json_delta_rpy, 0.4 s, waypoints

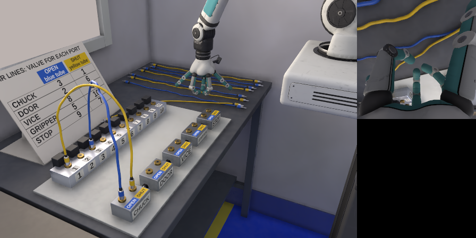R 550 -218 909, -1 0 -100, -30 95 0, 22, tips 0 -19 132, 113 -37 129, 11 15 133, -11 15 133, -113 -36 129. Base. Camera 54 900 1442, 42 -77 -47, -88 -47 -1

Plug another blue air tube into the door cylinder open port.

{"arm": {"position": {"x": -2.9, "y": 10.8, "z": -47.4}, "rotation": {"roll": 0.1, "pitch": -0.3, "yaw": -0.1}, "thumb": {"thumb_x": 0.0, "thumb_y": 0.1, "thumb_z": 0.0}, "index": {"index_x": 0.3, "index_y": -0.4, "index_z": -0.2}, "middle": {"middle_x": 0.0, "middle_y": -0.1, "middle_z": 0.1}, "ring": {"ring_x": -0.4, "ring_y": 1.0, "ring_z": -0.3}, "little": {"little_x": 0.1, "little_y": 0.0, "little_z": 0.1}}, "base": {"forward": 0.0, "left": 0.1, "turn_left": 0.0}}
